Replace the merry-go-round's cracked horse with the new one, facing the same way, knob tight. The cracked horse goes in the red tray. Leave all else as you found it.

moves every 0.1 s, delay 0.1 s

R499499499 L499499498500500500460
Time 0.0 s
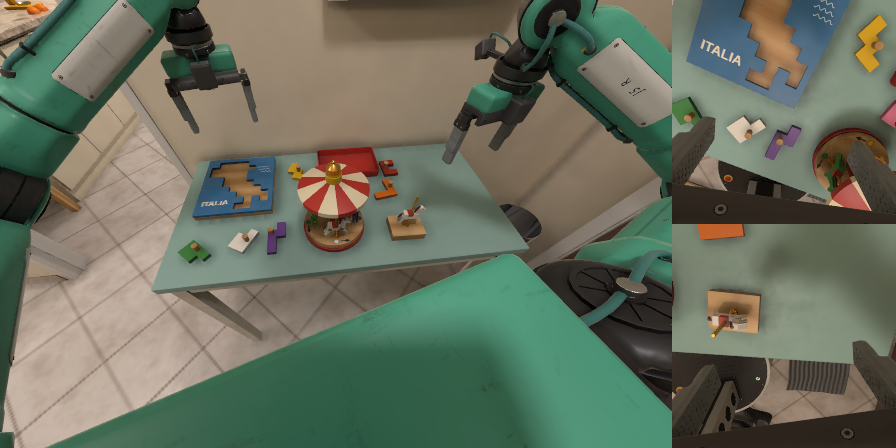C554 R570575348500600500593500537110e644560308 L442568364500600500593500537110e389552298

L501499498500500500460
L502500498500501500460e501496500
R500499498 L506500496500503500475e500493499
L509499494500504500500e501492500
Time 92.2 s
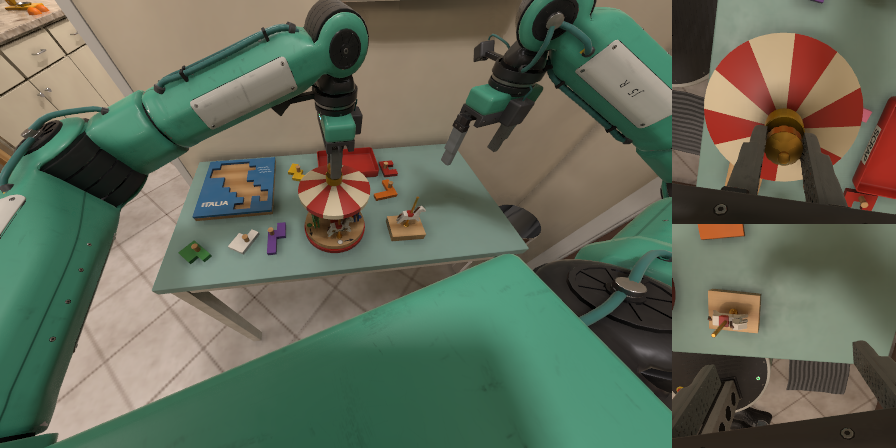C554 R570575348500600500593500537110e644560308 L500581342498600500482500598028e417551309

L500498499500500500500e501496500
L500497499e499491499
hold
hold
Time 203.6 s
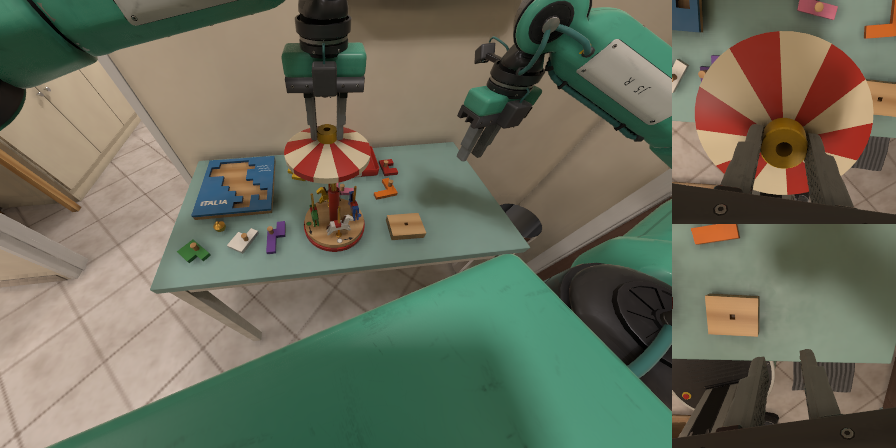C554 R570576348500600500595500532027e645555306 L498562342500600500600500502034e415518301

L504512500
L501510499
L499507498
L499503498
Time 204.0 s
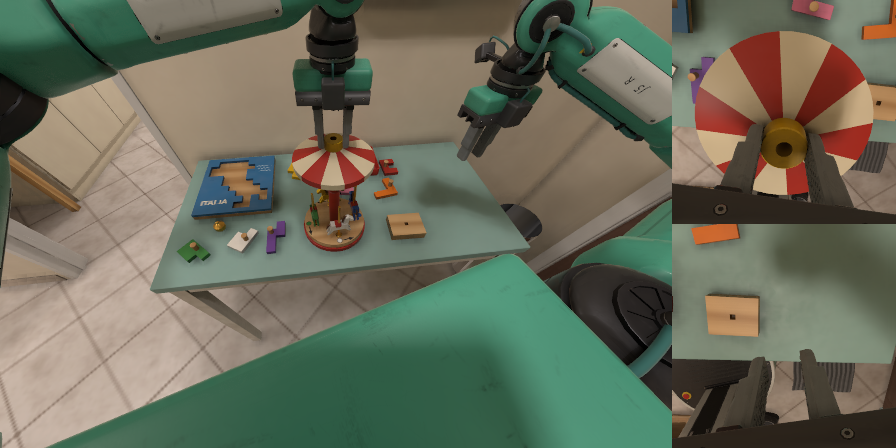C554 R570576348500600500595500532027e645555306 L500567343500600500600500502034e416521302

L499501498
hold
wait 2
L500498498
L501499497
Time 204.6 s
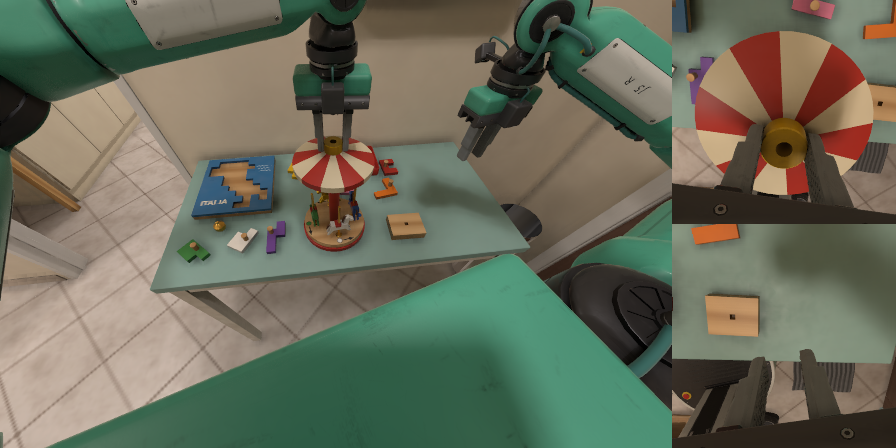C554 R570576348500600500595500532027e645555306 L500567342500600500600500503034e416521302

hold
L500500498
L500501498
L500501498
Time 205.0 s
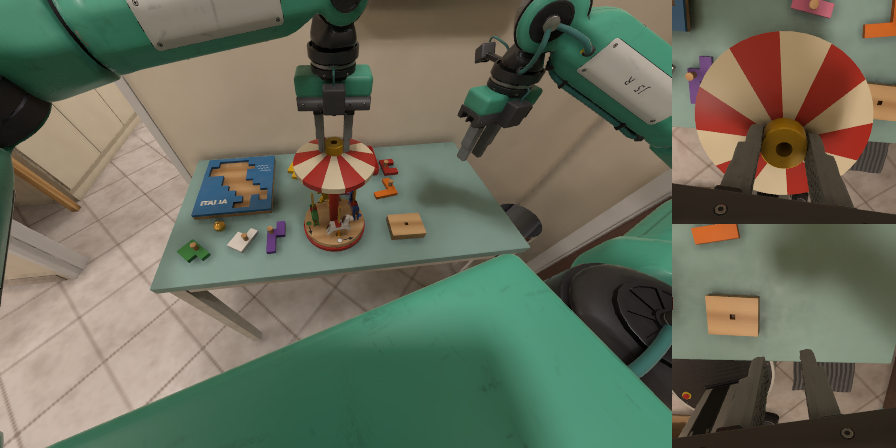C554 R570576348500600500595500532027e645555306 L500568342500600500600500502034e416521302

L500501499
L500502499
L499503498
L499503498
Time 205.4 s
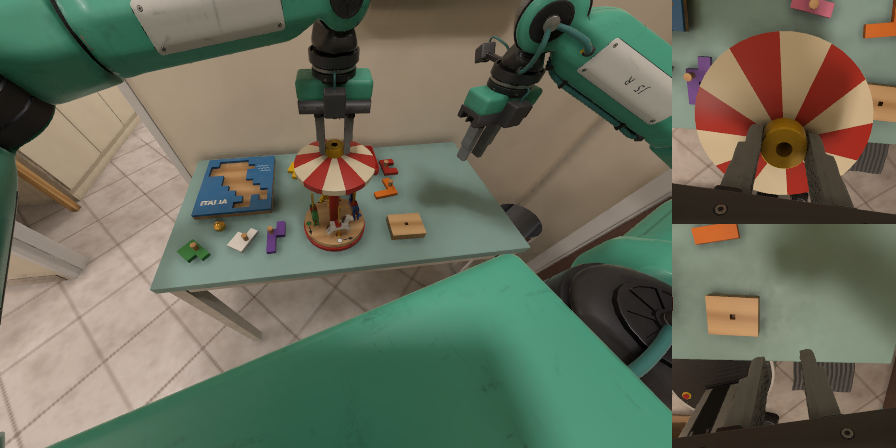C554 R570576348500600500595500532027e645555306 L500569342500600500600500502034e416522302

L499503499
L499503498
L499502498
L499502499
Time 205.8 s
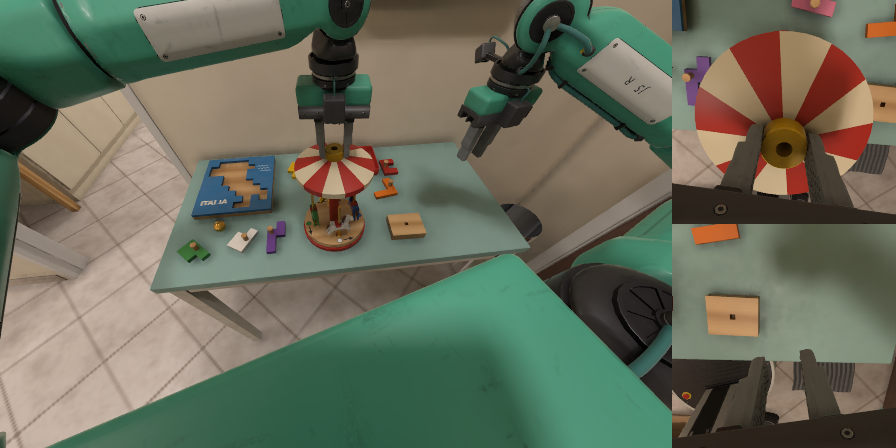C554 R570576348500600500595500532027e645555306 L500571342500600500600500502034e415523303

L500502499
L500503499
L500503499
L499503499
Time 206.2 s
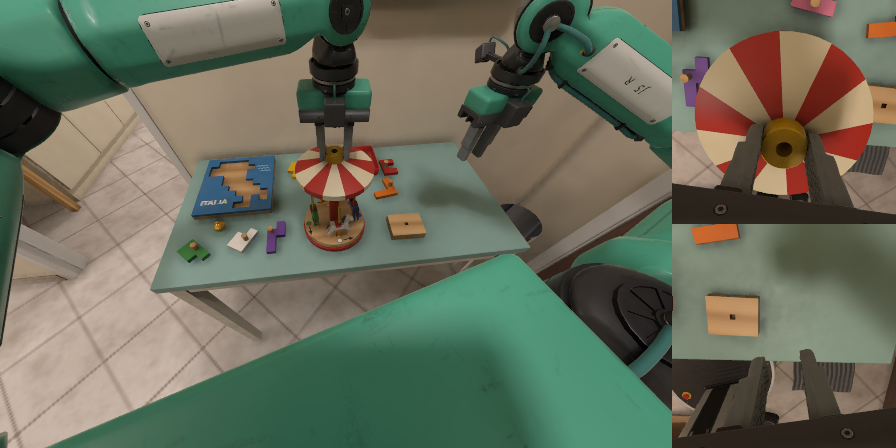C554 R570576348500600500595500532027e645555306 L500572342500600500600500503034e416524303

L500504498
L500498499500500500500
L500495498
L500496498
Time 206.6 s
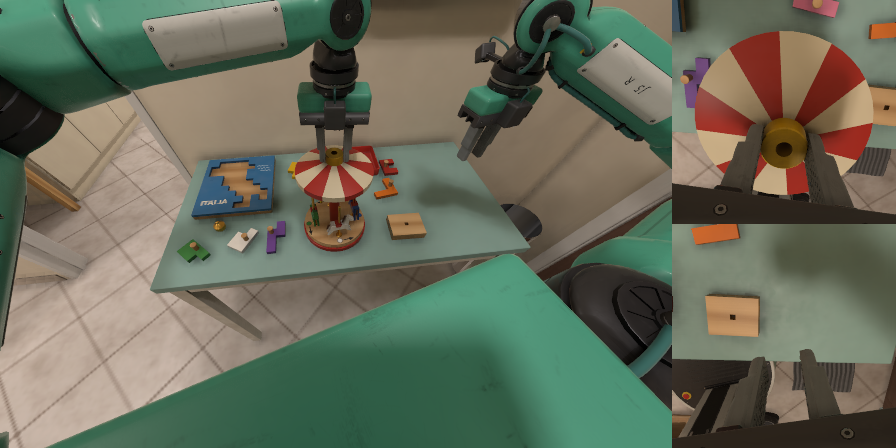C554 R570576348500600500595500532027e645555305 L500573342499600500600501503034e416524303

hold
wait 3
L500500498
hold
L500501498
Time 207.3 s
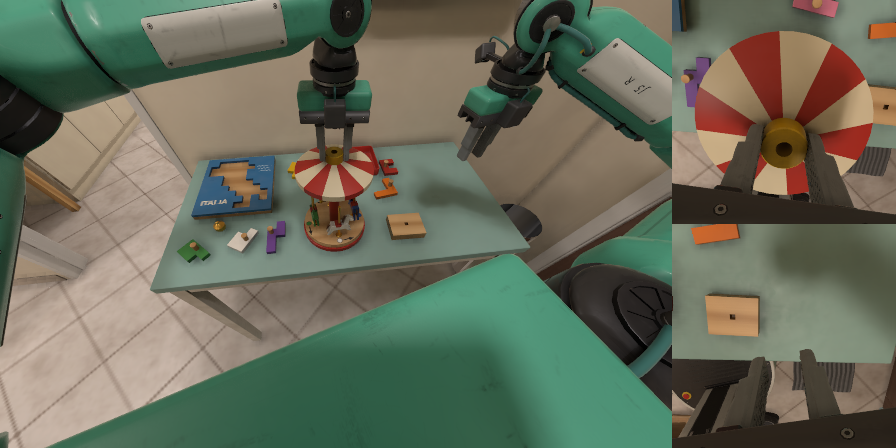C554 R570576348500600500595500532027e645555306 L500573342499600501600501503034e416524303

hold
hold
hold
L500500498
hold
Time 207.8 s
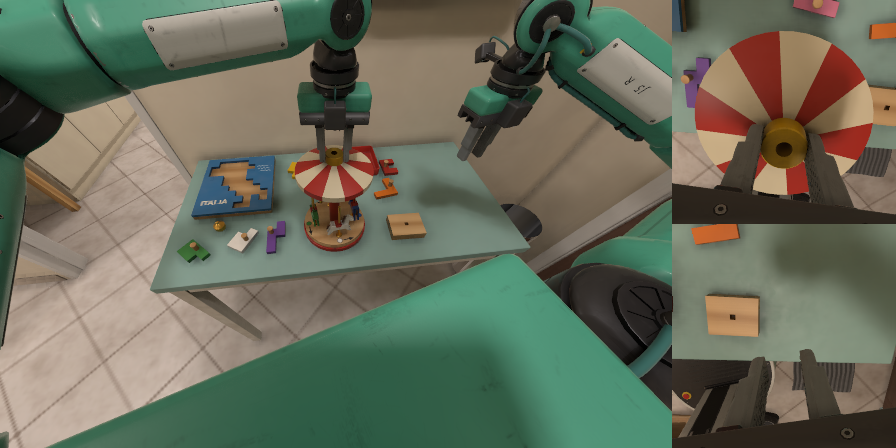C554 R570576348500600500595500532027e645555305 L500573342499600501600501503034e416524303

L500500498
L500500498
hold
L500500498
